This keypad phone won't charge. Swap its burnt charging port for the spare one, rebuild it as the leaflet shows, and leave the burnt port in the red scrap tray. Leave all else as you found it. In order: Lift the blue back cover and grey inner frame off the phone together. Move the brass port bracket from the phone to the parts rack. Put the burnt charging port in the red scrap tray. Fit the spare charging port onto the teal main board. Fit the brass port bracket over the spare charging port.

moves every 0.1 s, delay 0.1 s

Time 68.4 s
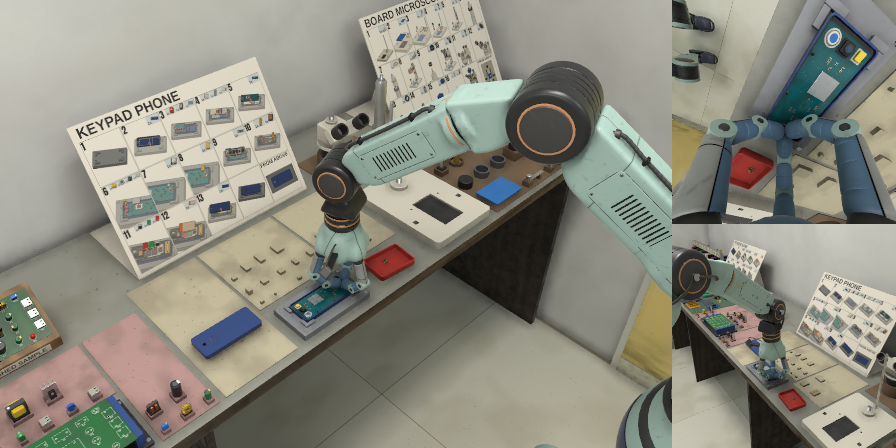C539 R503712470501600504431498573003t500491632i509505633m492505633e568604434

Rt500492500i506503500m491505500
Rm492504500
Ri502501500m496502500
hold
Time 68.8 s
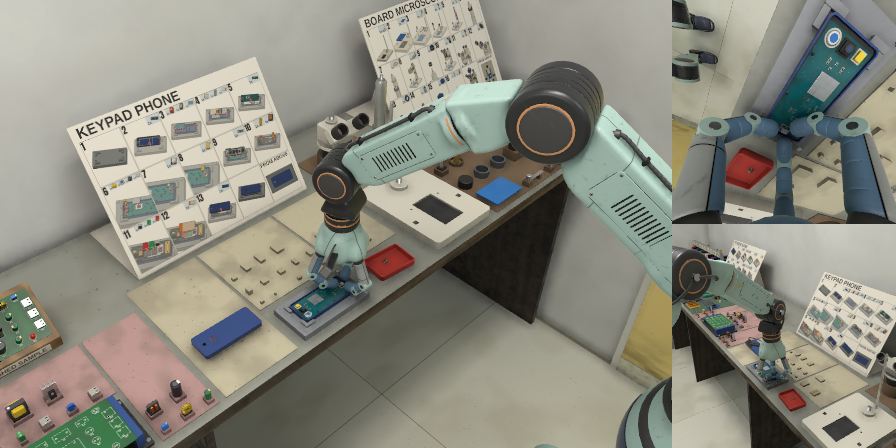C539 R503712470501600504431498573018t500483632i515508633m485509633e568604434

Rm501499500
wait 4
R499500500
hold
R499500500
Rt500505501i495497500m505497500
hold
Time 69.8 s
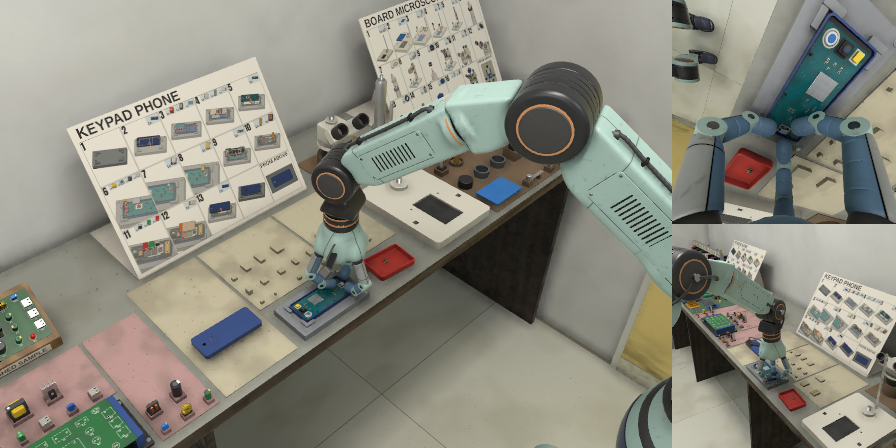C539 R502712470501600504431498573019t500482632i515509633m485509633e567604434

hold
Rt500505500i495497500m505497500
Rt500505500i495497500m505497500
Rt500505500i495497500m505497500
